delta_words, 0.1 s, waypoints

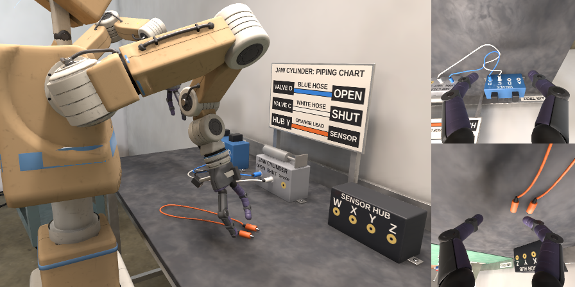R 62 374 695, 35 92 -18, 45 0 89, 72, tips 0 -45 145, 0 44 145. L -141 196 1199, 18 98 10, -48 0 88, 92, tips 0 54 146, 0 -54 147. Base. Camera 426, 0 25 97, 100 -1 0

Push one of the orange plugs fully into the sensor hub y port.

R down 5 near 2 tipaway 1 cw 2 open 2t500498501i500501501 L right 0 tipaway 0 open 1t500501500i500500500 B500501500
